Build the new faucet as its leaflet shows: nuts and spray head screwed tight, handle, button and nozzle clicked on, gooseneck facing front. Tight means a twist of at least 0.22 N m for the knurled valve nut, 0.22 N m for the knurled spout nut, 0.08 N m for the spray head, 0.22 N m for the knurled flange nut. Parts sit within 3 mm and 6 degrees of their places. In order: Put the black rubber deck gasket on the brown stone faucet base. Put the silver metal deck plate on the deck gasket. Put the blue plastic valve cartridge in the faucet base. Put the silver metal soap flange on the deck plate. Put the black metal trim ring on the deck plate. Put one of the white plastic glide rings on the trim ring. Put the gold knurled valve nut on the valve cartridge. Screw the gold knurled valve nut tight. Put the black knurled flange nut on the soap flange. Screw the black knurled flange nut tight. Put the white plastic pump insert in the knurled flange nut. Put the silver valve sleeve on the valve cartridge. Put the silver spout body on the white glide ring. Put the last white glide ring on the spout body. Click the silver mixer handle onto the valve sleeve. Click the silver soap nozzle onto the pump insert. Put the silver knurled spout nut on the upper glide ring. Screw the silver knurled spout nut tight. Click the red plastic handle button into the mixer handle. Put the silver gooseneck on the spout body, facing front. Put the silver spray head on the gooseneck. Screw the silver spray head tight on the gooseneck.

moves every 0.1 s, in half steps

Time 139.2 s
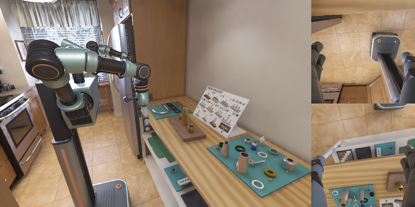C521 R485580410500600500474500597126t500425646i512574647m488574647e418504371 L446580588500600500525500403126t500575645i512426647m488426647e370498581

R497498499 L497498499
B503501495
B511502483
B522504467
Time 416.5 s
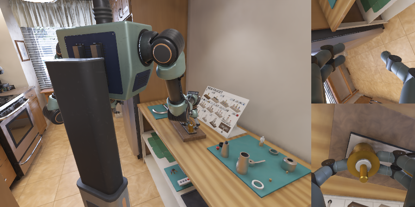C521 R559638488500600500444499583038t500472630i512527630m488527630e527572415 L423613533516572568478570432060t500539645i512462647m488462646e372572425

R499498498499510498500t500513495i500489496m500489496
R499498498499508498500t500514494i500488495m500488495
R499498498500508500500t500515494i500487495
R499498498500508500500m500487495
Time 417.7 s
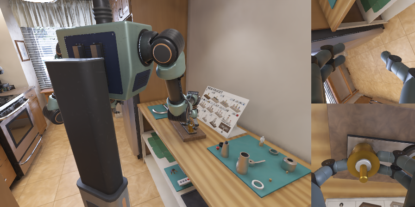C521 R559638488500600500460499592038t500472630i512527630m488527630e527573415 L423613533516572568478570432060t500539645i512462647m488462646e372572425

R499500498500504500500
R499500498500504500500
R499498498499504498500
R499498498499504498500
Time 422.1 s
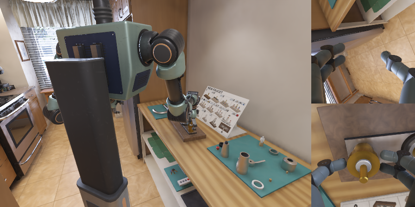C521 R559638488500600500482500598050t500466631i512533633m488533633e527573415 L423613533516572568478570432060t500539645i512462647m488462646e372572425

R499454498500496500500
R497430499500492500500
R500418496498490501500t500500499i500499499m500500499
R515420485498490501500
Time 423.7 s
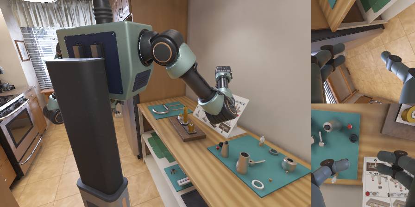C521 R594594459501600500451501587041t500470629i512529630m488529631e566559388 L423613533516572568478570432060t500539645i512462647m488462646e372572425

R542460461500494500500
R532468472500496500500
R520476481
R509486490
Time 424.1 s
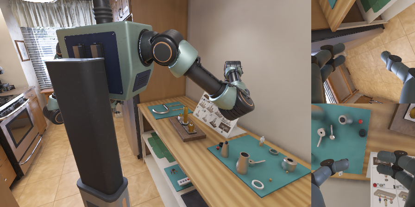C521 R601587452501600500448501585041t500470629i512529630m488529631e574550381 L423613533516572568478570432060t500539645i512462647m488462646e372572425

hold
hold
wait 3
R497498497
hold
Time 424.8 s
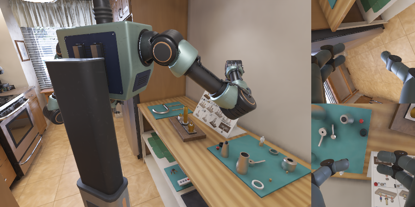C521 R602587452501600500448501586041t500470629i512529630m488529631e574550380 L423613533516572568478570432060t500539645i512462647m488462646e372572425

hold
hold
R497500499 L497500499
R497506499e499510503 L497508499e501510502
R497516499e501520502 L499518498e501520502
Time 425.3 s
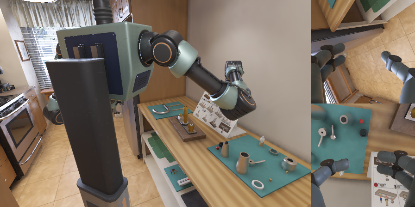C521 R601588452501600500448501586041t500470629i512529630m488529631e574550380 L423614533516572568478570432060t500539645i512462647m488462646e372572425

R499528498e501532502 L499528498e500532500
R499536498e501540502 L499536498e500540500
R499544498e499546503 L497546499e502544499
R497552499500498500500e496548502 L497554499e506546498
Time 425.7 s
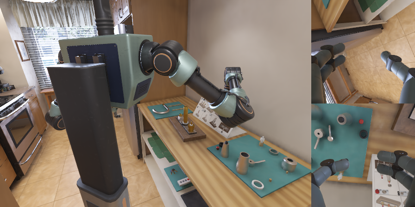C521 R602597452501600500448501586041t500470629i512529630m488529631e574558380 L423623533516572568478570432060t500539645i512462647m488462646e372580425

R497548497e496546502 L497548499e504544498
R497546497e498546501 L499546498e502544499
R497542499e498544501 L499542498e501544502
R497540499e499544503 L497540499e501544502
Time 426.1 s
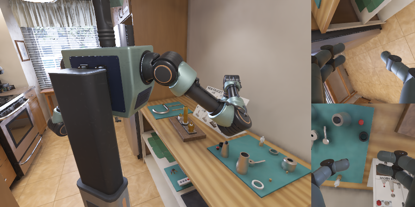C521 R601607452500600500448501585041t500470629i512529630m488529631e574568380 L423633533516572568478570432060t500539645i512462647m488462646e372589425

R497538499e501542502 L497540499e501542502
R497538499e501542502 L497540499e500542500
R497540499e500542500 L499542498e502542499
R499538498e501542502 L499540498e500542500
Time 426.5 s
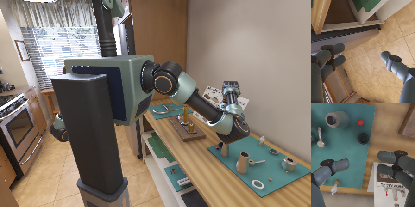C521 R601615452500600500448501585041t500470629i512529630m488529631e574577380 L423642533516572568478570432060t500539645i512462647m488462646e372598425

R499540498e501544502 L497542499e500544500
R499538498e501542502 L497538499e499544503
R497540499e500544500 L497540499e501544502
R497540499e500544500 L499542498e500544500
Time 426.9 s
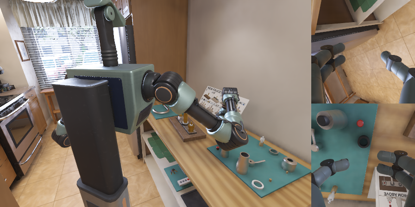C521 R602624452500600500448501585041t500470629i512529630m488529631e574585380 L423651533516572568478570432060t500539645i512462647m488462646e372607425

R497542499e500544500 L499542498e500544500
R497542499e498544501 L499542498e502544499
R499540498e500542500 L497540499e501542502
R498538496e500542500 L497540499e501542502
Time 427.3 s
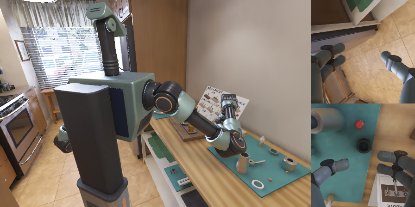C521 R602633452500600500448501585041t500470629i512529630m488529631e574595380 L423660533516572568478570432060t500539645i512462647m488462646e372616425

R499538498e500542500 L497538499e501542502
R497540499e499544503 L499542498e502544499
R497538499e501544502 L499540498e501544502
R497532499e503540501 L499532498e497544503
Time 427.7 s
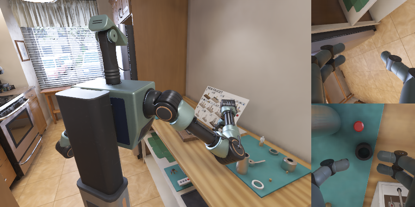C521 R601642452500600500448501585041t500470629i512529630m488529631e574603380 L423668533516572568478570432060t500539645i512462647m488462646e372625425

R499520498e503530503 L497520499e495532504
R499510498 L497510499
hold
hold
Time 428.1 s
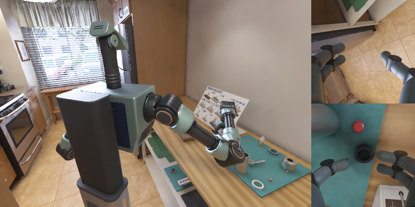C521 R601644452500600500447501585041t500470629i512529630m488529631e574607380 L423670533516572568478570432060t500539645i512462647m488462646e371629425

hold
L500500500
hold
R497502499
R500506500
